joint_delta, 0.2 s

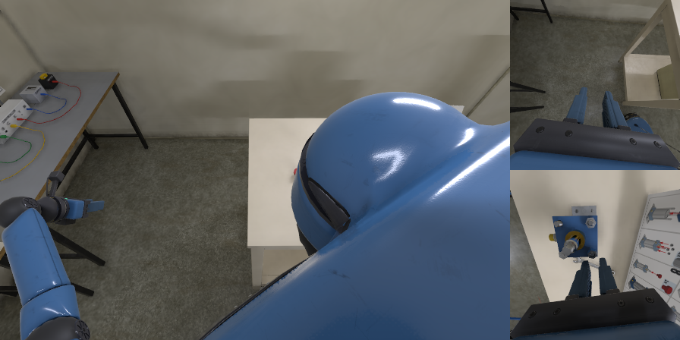R joints 96 56 31 0 -85 33, 17 -852 168, 0 -2 -100, 78 -63 1, 18. L joints -10 40 60 26 -77 132, 722 9 208, 31 -48 -82, -84 -54 0, 30. Torso joints 842. Base. Head -48 52. Camera 79 -57 876, 41 -46 -79, -74 -67 0

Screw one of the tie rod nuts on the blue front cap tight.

R488525451498524223500 L500499501500499500500 B500500500 E500500
